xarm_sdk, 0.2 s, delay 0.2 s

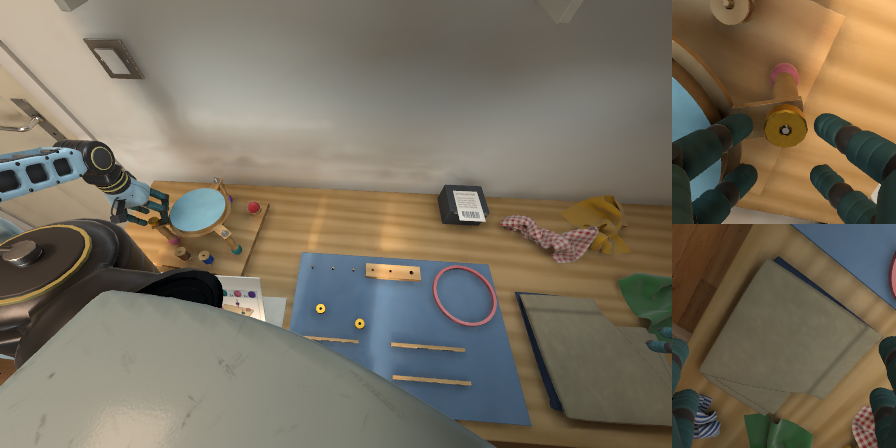R 378 -439 283, 0 0 -100, 50 87 0, 112, tips 19 -66 131, 19 66 131, -19 66 131, -19 -66 131. L 222 657 141, 6 6 -100, -65 76 0, 36, tips 19 26 131, 19 -27 131, -19 -25 131, -19 25 131. Base. Head 29 57. Camera 112 34 709, 47 26 -84, 48 -88 0
right.set_servo_cartesian([377.6, -439.2, 282.6, 179.8, 0.1, 150.2])
right.set_gripper_position(850)
right.move_thumb(18.6, -65.9, 131.1)
right.move_index(18.6, 65.7, 131.2)
right.move_middle(-18.6, 65.7, 131.2)
right.move_ring(-18.6, -65.7, 131.2)
left.set_servo_cartesian([221.6, 657.1, 141.3, 179.7, 4.8, -139.7])
left.set_gripper_position(275)
left.move_thumb(19.0, 25.7, 130.9)
left.move_index(18.6, -26.6, 131.3)
left.move_middle(-18.6, -25.4, 131.0)
left.move_ring(-18.6, 25.5, 130.8)
base.move(0.0, 0.0, 0.0)
head.move(28.6, 57.3)

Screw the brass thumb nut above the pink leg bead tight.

left.set_servo_cartesian([211.5, 664.4, 140.8, 179.8, 4.9, -105.2])
left.set_gripper_position(270)
left.move_thumb(19.0, 25.3, 130.9)
left.move_index(18.6, -25.6, 131.3)
left.move_middle(-18.6, -25.5, 130.9)
left.move_ring(-18.6, 25.6, 130.7)
head.move(28.6, 57.2)
